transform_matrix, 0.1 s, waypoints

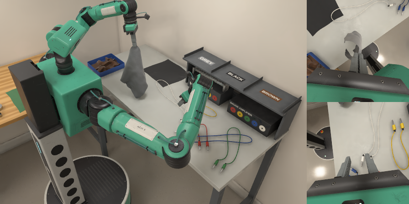R 488 -373 1001, 1 51 -86, 100 -5 -1, 40. L 480 18 1186, -1 -19 -98, -73 -67 14, 2. Base. Camera -333 -1076 1891, 51 58 -64, 75 -66 0
right matrix: 0.048 0.999 0.012 0.488 0.859 -0.047 0.510 -0.373 0.510 -0.014 -0.860 1.001; gripper: 0.040
left matrix: 0.683 -0.730 -0.009 0.480 -0.718 -0.670 -0.189 0.018 0.132 0.136 -0.982 1.186; gripper: 0.002
base: 0.000 0.000 0.000

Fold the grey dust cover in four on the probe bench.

left matrix: 0.684 -0.730 -0.010 0.481 -0.717 -0.669 -0.197 0.014 0.137 0.142 -0.980 1.219; gripper: 0.000
base: 0.000 0.000 -0.001
